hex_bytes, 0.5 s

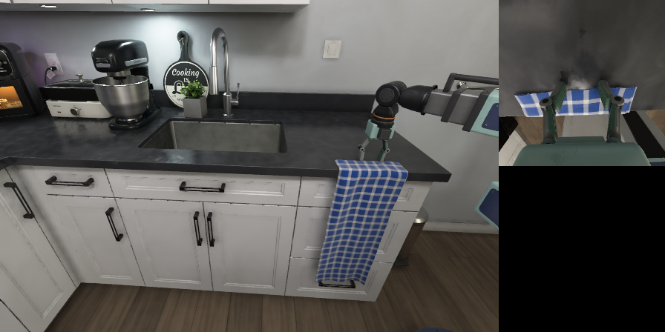R 442 386 743, 0 100 3, 100 0 -8, 59. Base. Camera 1314, 0 50 87, 100 -1 0

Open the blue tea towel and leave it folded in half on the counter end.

A8E7EF81380E7F7801652800800800
